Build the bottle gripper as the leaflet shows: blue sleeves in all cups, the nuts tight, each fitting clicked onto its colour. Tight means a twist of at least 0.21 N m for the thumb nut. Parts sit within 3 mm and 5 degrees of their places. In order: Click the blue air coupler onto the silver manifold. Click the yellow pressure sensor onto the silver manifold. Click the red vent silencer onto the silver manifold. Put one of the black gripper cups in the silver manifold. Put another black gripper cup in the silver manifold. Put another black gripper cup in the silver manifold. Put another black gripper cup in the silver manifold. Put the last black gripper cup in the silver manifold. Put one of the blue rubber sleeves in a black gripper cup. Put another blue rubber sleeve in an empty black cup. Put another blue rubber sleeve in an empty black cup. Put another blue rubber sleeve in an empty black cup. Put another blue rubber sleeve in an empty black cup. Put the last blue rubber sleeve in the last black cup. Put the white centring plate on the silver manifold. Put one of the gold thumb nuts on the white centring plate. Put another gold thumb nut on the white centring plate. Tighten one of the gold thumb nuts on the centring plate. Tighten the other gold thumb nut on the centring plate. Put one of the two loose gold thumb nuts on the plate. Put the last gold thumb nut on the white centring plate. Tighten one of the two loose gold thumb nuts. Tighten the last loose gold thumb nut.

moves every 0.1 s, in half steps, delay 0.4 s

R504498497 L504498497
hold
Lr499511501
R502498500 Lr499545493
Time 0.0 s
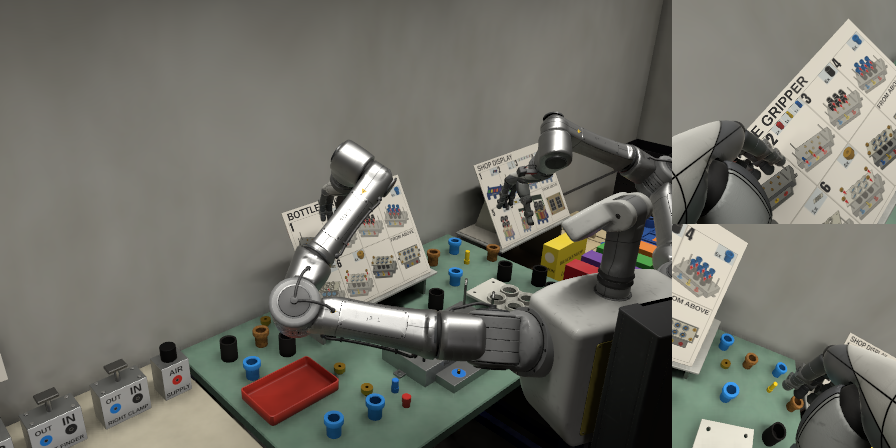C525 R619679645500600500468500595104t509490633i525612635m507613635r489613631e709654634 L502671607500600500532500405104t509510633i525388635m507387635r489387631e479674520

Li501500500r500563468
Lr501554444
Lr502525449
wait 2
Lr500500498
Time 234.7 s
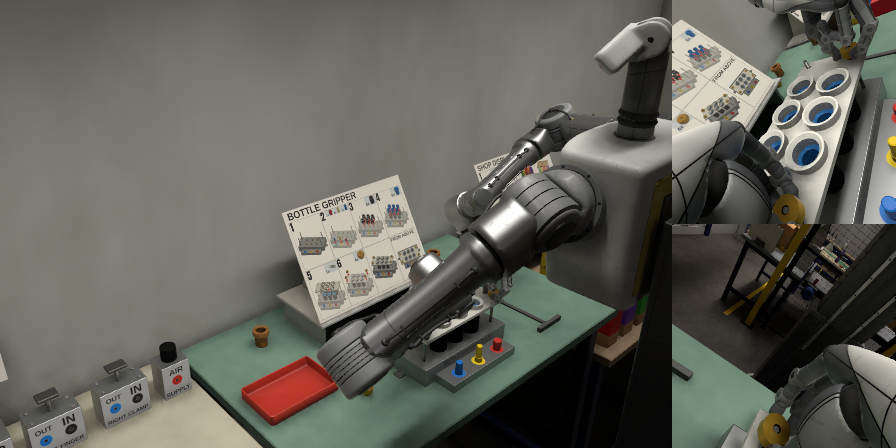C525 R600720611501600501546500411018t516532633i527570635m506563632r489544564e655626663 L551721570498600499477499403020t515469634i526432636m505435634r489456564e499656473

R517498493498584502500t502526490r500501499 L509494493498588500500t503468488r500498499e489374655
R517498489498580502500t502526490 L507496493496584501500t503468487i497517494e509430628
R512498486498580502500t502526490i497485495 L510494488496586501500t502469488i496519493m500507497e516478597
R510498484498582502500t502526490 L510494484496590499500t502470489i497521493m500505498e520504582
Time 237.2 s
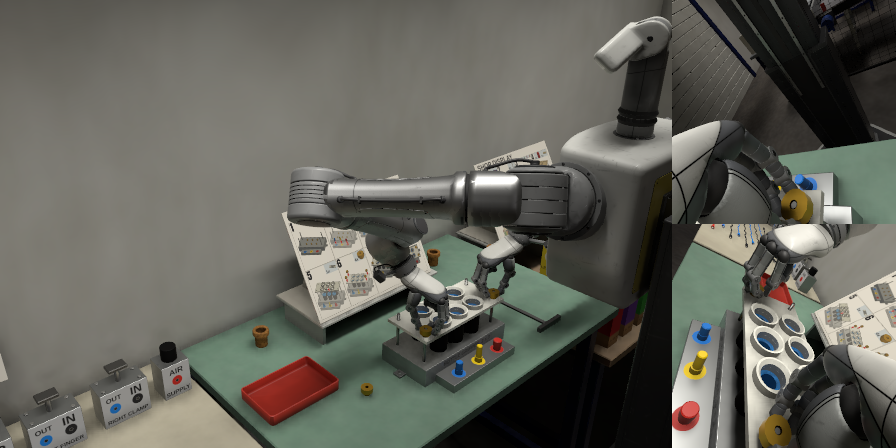C525 R601720613500600500401500485020t515531634i526569635m506564632r489546560e707656645 L552720572500600501404500528016t515468634i525430636m506442632r489453560e490617523

Rt503529489 L500498484498482500500t499504499i500496499m501494500
Rt503529489 L500498486498472500500t499506500i500494499m501485501r500502505
Rt503529489 L500500488498464500500t499504500i500496499m502483502
Rt503529489 L499500492500458500500t500501501i500499500m502485502r500501506e492492473
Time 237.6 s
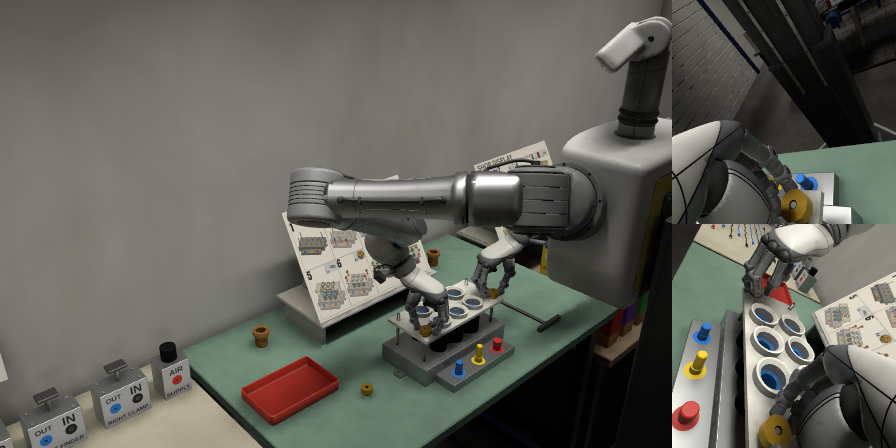C525 R601720613500600500401500485020t515531634i526569635m506564632r489546560e707656645 L551720571500600501403500524020t515470634i525428636m505441632r489453560e489617521

Rt503529489 L501498496500466498500t500498500i500502500m501496501r500501506e495494482
Rt503529489 L499498496500482498500t500498500m500502501r500501505
Rt503529489 Lr500502504
Rt503529489 Lr500501502
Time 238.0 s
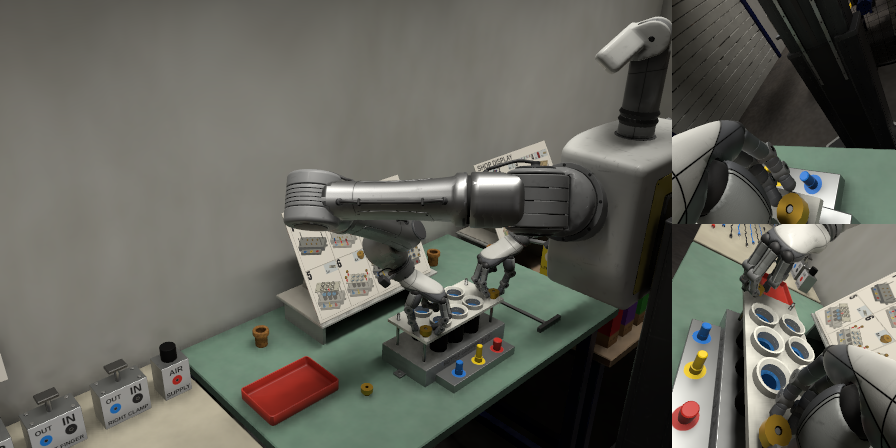C525 R601720613500600501401500485020t515531634i526569635m505564632r489546560e707656645 L551720570500600500400500502035t514476634i525423635m507425634r489455565e488616516

Rt503529489
Rt503529489
Rt503529489m501492496
Rt503529489 L499500492
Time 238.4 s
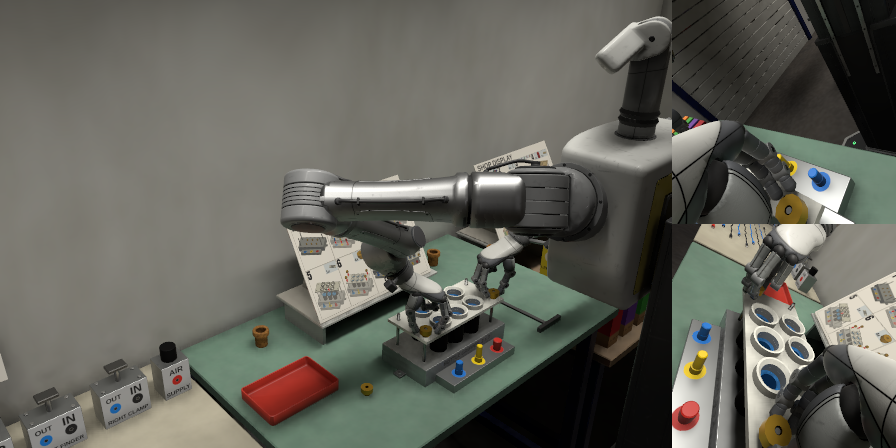C525 R601720613500600500401500485020t515531634i526569635m505564632r489546560e707656645 L551720570501600499401500490033t515474634i525425635m507425635r489457571e487615514

Rt503529489 L497500492
Rt503529489
Rt503529489
Rt503529489
Rt503529489 Lm500502500
Rt503529489 L503498493502502502500t501496500i500504500m500505500
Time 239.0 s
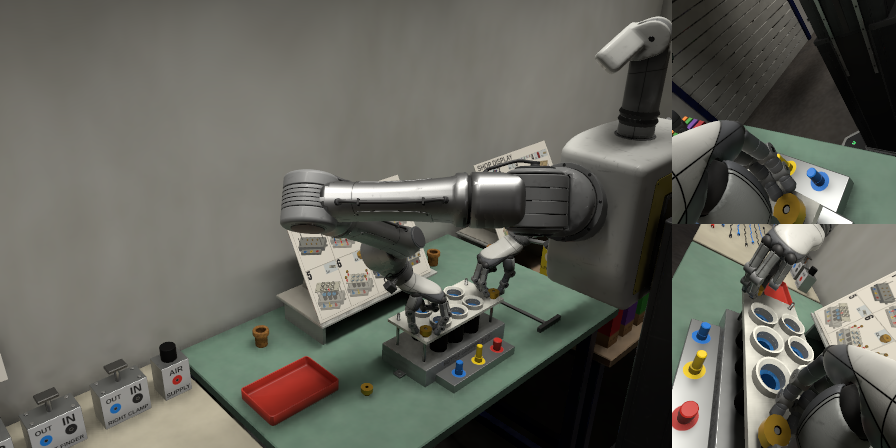C525 R601720613500600501401500485020t515531634i526569635m507565632r489546560e707656645 L551720570501600500401500490033t515474634i525425635m507425635r489457571e487615514

Rt503529489i498489497 L505498493t501493500i500508500m500508500
Rt503529489 L505498493500504500500t502490500i500510500m500510500
Rt503529489 L503500493500506500500t500501500i500505500m500506500
Rt503529489m499491496 L501500494500508500500i500505500m500500499
Rt503529489 L501500494500512500500t501487497i499504499m499506497r500500499
Rt503529489 L499500494500522500500t503473493i499509497m499511495r500500497
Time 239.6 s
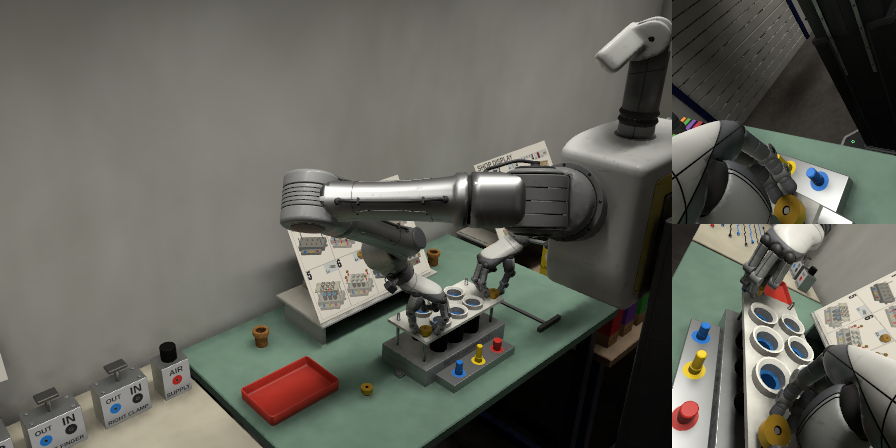C525 R601720613500600501401500485020t515531634i526569635m507565632r489546560e707656645 L551720569500600500400500491025t515472634i525430635m507431636r489457571e487615514

Rt503529489 L499500496500532500500t504468490i498511496m499514495
Rt503529489 L501498496500542500500t503473491i499510496m500512495r500500497
Rt503529489 L501498496500548500500t503471490i498511496m500513494r500500497e512506543
Rt503529489 L503498495500534498500t503469489i498513495m500515493r500500497
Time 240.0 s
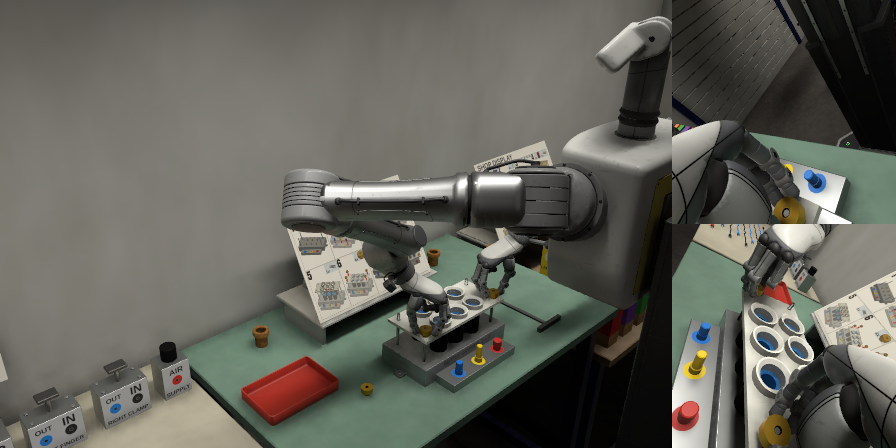C525 R601720613500600501401500485020t515531634i526569635m506564632r489546560e707656645 L551720569500600500400500499023t515473635i525434636m507433635r489457571e488616516

Rt503529489 L503498493t503468488i497514494r500499497
Rt503529489 L503498491500504500500t503468488r500499497
Rt503529489 Lt503468488r500499497
Rt503529489 L503498493500504500500t503468488r500499497
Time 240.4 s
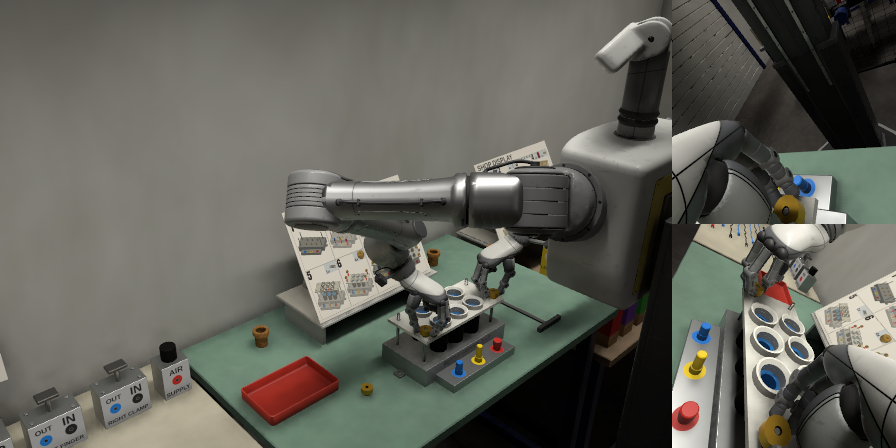C525 R601720613500600500401500485020t515531634i526569635m506564632r489546560e707656645 L551720570500600501404500528020t515470634i526434635m506434635r489457566e490617522

Rt503529489 L501498494500518500500t503468488m500513494
Rt503529489 L501498492500538500500t503468488r500499498
Rt503529489 L501498492500550500500t503468488i498515495r500498499
Rt503529489 L501498492498554500500t503468488e522502553
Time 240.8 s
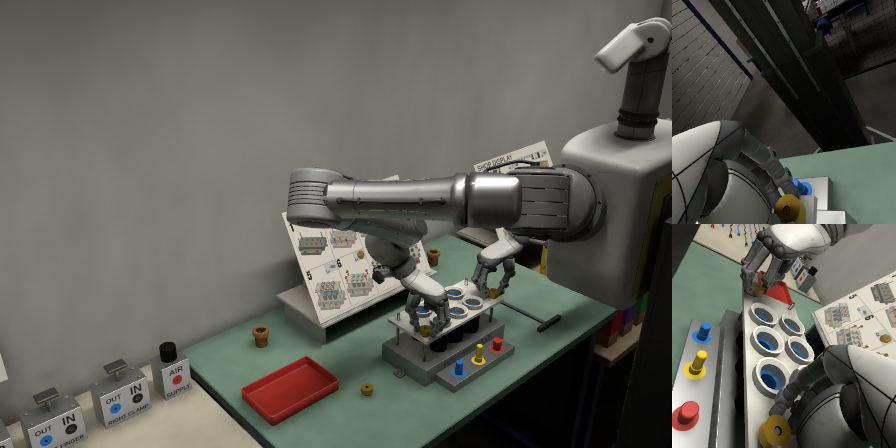C525 R601720613500600500401500485020t515531634i526569635m506564632r489546560e707656645 L551720569500600500405500531020t515470634i525434635m506434635r489455563e490617523

Rt503529489 L501498490498538500500t503468488i498517494
Rt503529489 L498498488t502468488m500511495
Rt503529489 Lt502469488
Rt503529489 Lt502468488m500509496
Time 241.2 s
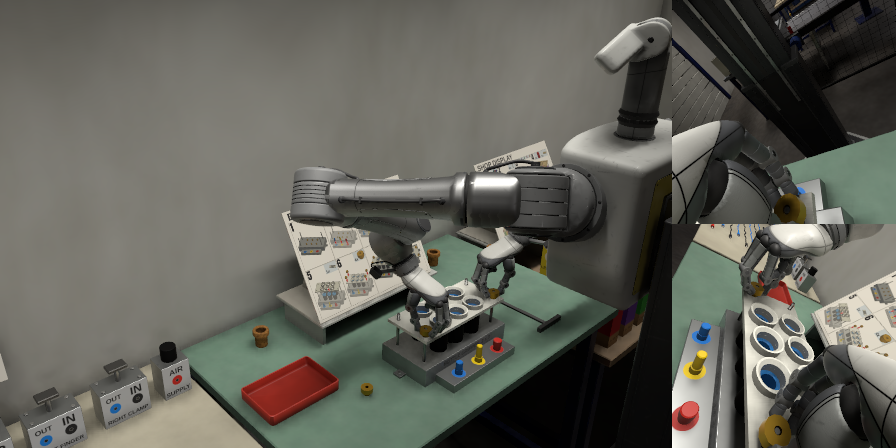C525 R601720613500600500401500485020t515531634i526569635m506564632r489546560e707656645 L551720570501600501416500555020t515470634i525432635m506435635r489454560e493618530

Rt502523492i498491497m500493496 Lt501474491i499514495m500508496
Rt501509498i499497499m500497499 Lt500490498i500506499m500503499
R498498488500504500500t500499500i500501500m500501500 L498500488500504500500t500501500i499500500m500500499
R498498488500506500500 L498500488500506502500i499499500m500499500
